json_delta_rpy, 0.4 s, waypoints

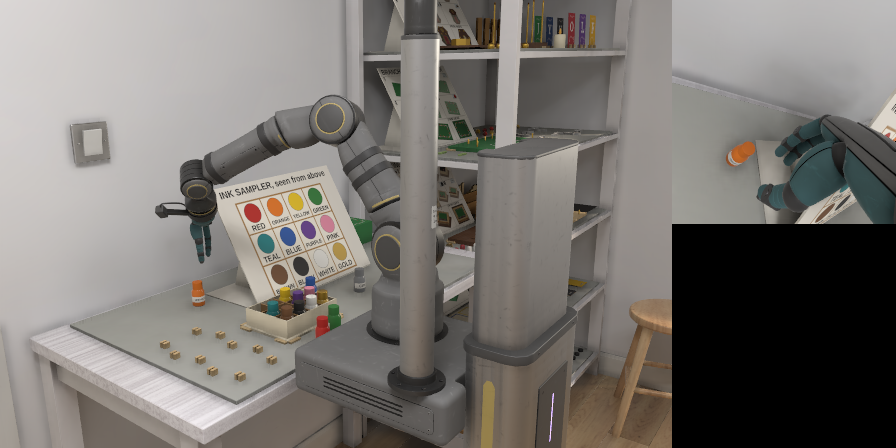R 557 66 145, -1 0 -100, 71 -70 0, 34, tips 13 16 104, 18 63 106, 3 63 105. Base. Camera -536 922 559, 62 -75 -25, -77 -63 -2

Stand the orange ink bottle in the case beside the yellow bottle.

{"arm": {"position": {"x": 51.0, "y": -16.3, "z": -48.5}, "rotation": {"roll": 0.3, "pitch": -0.4, "yaw": 14.6}, "thumb": {"thumb_x": 0.1, "thumb_y": -0.8, "thumb_z": 0.0}, "index": {"index_x": 0.0, "index_y": 0.1, "index_z": 0.0}, "middle": {"middle_x": 0.0, "middle_y": 0.1, "middle_z": 0.0}}, "base": {"forward": 0.1, "left": 0.2, "turn_left": 0.0}}
